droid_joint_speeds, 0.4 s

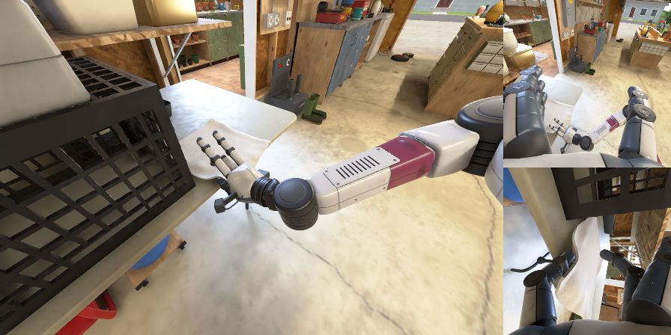R joints 130 33 65 129 -6 52 -75, 660 42 793, 69 65 -31, 29 15 95, 39, tips 0 -29 145, 23 103 129, 0 28 146, -23 102 130. L joints 170 1 143 99 60 114 -28, 477 -59 1360, 89 -41 -21, -42 -91 0, 126, tips 0 76 145, 23 -74 147, 0 -74 147, -23 -74 147. Torso joints 10. Head -7 46. Camera 346 -10 1127, 69 -9 -72, -12 -99 0

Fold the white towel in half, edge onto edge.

[-0.26, 0.12, 0.22, -0.03, 0.02, -0.09, 0.35, 0.79, 0.000, 0.008, 0.001, 0.000, 0.000, 0.000, 0.000, -0.010, 0.000, 0.000, 0.000, 0.000, 0.01, 0.00, 0.00, 0.00, 0.00, 0.00, 0.00, 0.00, 0.000, 0.000, 0.000, 0.000, 0.000, 0.000, 0.000, 0.000, 0.000, 0.000, 0.000, 0.000, -0.002, 0.00, 0.00]
